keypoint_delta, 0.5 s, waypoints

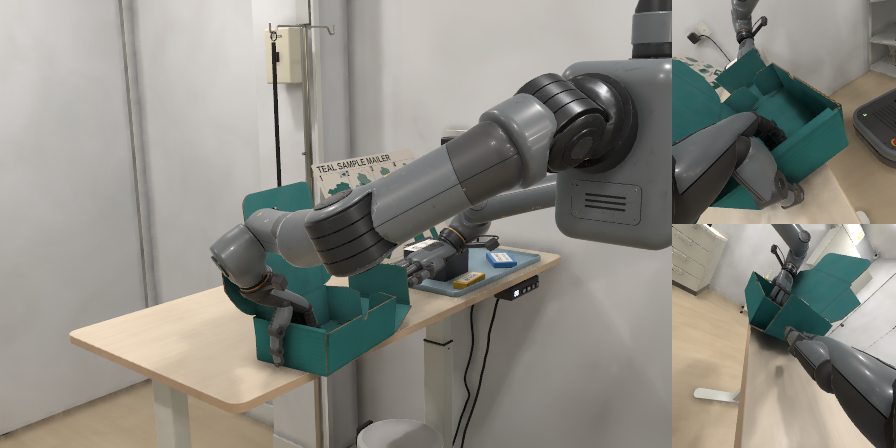R 159 492 1503, -24 97 -11, -88 -26 -39, 28, tips 58 103 74, 33 142 98, 6 153 101, -22 144 97. L -89 489 1231, 3 100 -7, -61 -4 -79, 59, tips 17 -8 123, 27 -84 124, 6 -83 123, -15 -79 121. Base. Camera 1392, -1 21 98, 100 3 0

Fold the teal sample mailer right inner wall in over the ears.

R491482488507502503499501499t500500500i501504494m500500500r500501500 L502519499501495492497501484t500499500i500499500m500500502r500500500 B500500500
